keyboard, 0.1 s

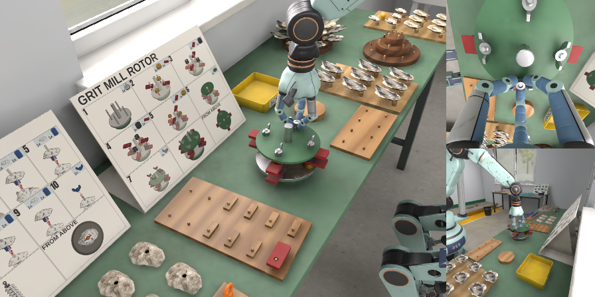R 145 591 789, 0 100 0, -59 0 81, 13, tips 0 -14 146, 13 6 146, -13 8 146. Base. Camera 1441, -4 65 76, 100 6 0

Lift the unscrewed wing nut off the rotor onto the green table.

> r5 q2 x13
